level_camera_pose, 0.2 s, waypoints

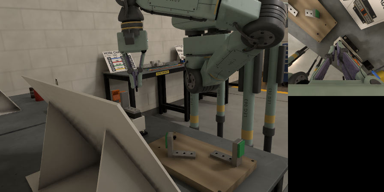R -31 109 625, 0 100 -1, -100 0 8, 5. Base. Camera 315, -2 24 97, 100 7 0
R492527406500600499400500508005 B500500500

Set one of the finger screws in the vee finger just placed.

R483525418500600500400500508000
